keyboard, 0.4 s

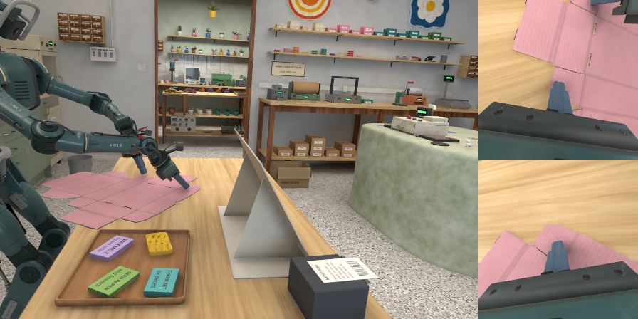R -177 426 1258, 61 74 28, 36 6 -93, 0. L -367 419 1389, 44 85 -28, -37 -12 -92, 0. Base. Camera 1244, 1 24 97, 100 -5 0

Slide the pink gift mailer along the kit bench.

L> a97 r9 w4 i4 j11
